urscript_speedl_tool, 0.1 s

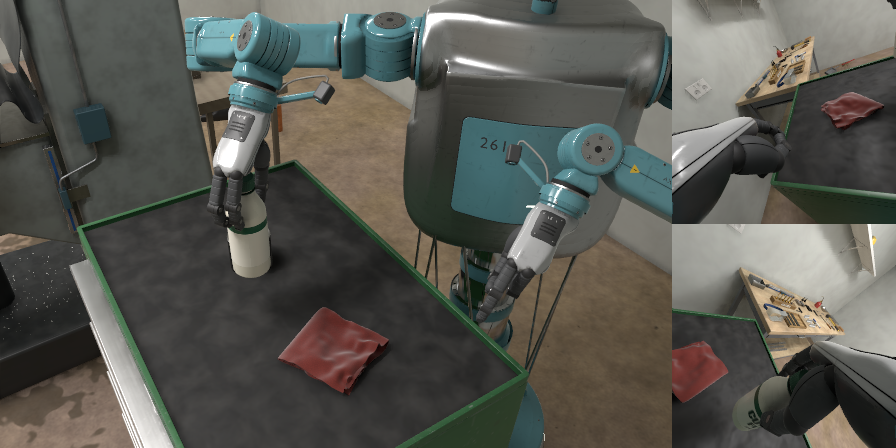R -123 490 678, 0 100 0, -43 0 -90, 47, tips 15 13 124, 21 75 125, 4 76 125. L 233 587 618, -24 97 10, 39 0 92, 0, tips 33 -78 95, 29 -110 121, 5 -40 64. Camera 687, 0 61 80, 100 0 0

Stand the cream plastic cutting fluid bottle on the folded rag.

speedl(in_tool([0.211, 0.044, 0.009, 0.00, -0.01, -0.26]), a=5) # right
rq_move(169) # right
set_thumb([0.000, 0.000, 0.000]) # right
set_index([0.000, 0.000, 0.000]) # right
set_middle([0.000, 0.000, 0.000]) # right
speedl(in_tool([0.000, 0.000, 0.000, 0.00, 0.00, 0.00]), a=5) # left
rq_move(255) # left
set_thumb([0.000, 0.000, 0.000]) # left
set_index([0.000, 0.000, 0.000]) # left
set_middle([0.000, 0.000, 0.000]) # left
